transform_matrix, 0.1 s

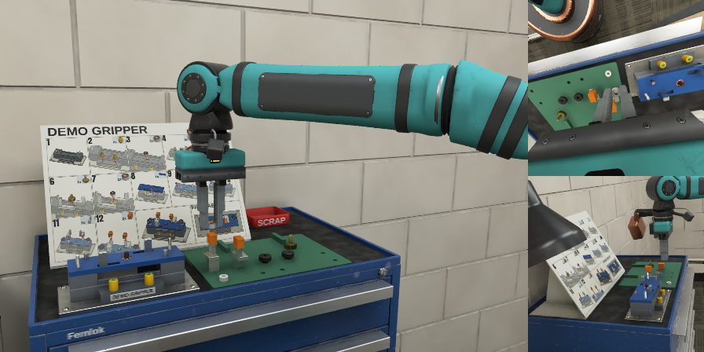R 526 223 110, 0 0 -100, 19 98 0, 15. Camera -133 594 323, 79 -58 -18, -59 -81 1
matrix: -0.982 0.191 -0.005 0.526 0.191 0.982 0.005 0.223 0.005 0.004 -1.000 0.110; gripper: 0.015

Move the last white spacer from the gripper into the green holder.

matrix: -0.982 0.191 -0.004 0.508 0.191 0.982 -0.004 0.166 0.003 -0.005 -1.000 0.087; gripper: 0.000
